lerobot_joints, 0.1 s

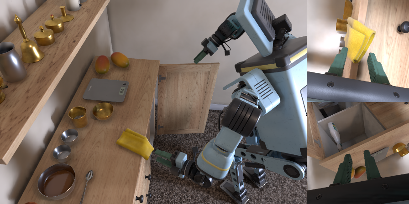R joints 139 -2 -76 98 -102 69 -115, 439 208 948, 28 59 -76, -69 67 27, 24. L joints 70 132 -122 119 90 74 96, 177 665 801, 92 37 -14, -13 -5 -99, 40. Torso joints 230. Camera -258 1027 1687, 56 -43 -71, -61 -79 0
{"right_j1.pos": 139.1, "right_j2.pos": -1.7, "right_j3.pos": -76.2, "right_j4.pos": 98.4, "right_j5.pos": -101.9, "right_j6.pos": 69.4, "right_j7.pos": -115.3, "right_grip.pos": 22, "left_j1.pos": 70.4, "left_j2.pos": 132.2, "left_j3.pos": -121.7, "left_j4.pos": 118.7, "left_j5.pos": 89.6, "left_j6.pos": 74.3, "left_j7.pos": 95.8, "left_grip.pos": 37, "t1.pos": 229.7}

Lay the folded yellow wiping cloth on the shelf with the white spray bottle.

{"right_j1.pos": 139.1, "right_j2.pos": -1.7, "right_j3.pos": -76.2, "right_j4.pos": 98.4, "right_j5.pos": -101.9, "right_j6.pos": 69.4, "right_j7.pos": -115.3, "right_grip.pos": 22, "left_j1.pos": 70.8, "left_j2.pos": 131.6, "left_j3.pos": -121.7, "left_j4.pos": 119.0, "left_j5.pos": 90.1, "left_j6.pos": 74.1, "left_j7.pos": 94.8, "left_grip.pos": 66, "t1.pos": 229.7}
